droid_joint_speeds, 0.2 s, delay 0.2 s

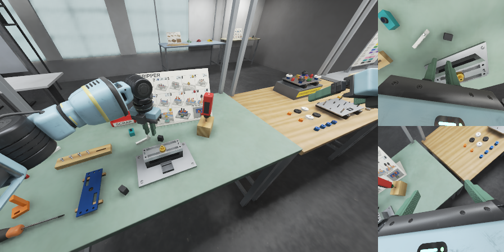R joints 134 79 -81 119 -107 81 -133, 517 -423 315, 71 -10 -70, -15 -99 0, 110. L joints 111 26 -80 73 84 -96 31, 604 171 106, 0 0 -100, -26 -96 0, 22. Torso joints 421. Base. Head 0 40. Camera 191 0 488, 76 0 -64, 0 -100 0

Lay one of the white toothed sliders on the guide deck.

[0.01, 0.00, 0.00, 0.00, 0.00, 0.01, 0.00, 0.00, 0.05, -0.20, -0.17, -0.83, 0.08, 0.19, -1.73, 0.80, -0.001, 0.000, 0.000, 0.00, 0.00, 0.00]
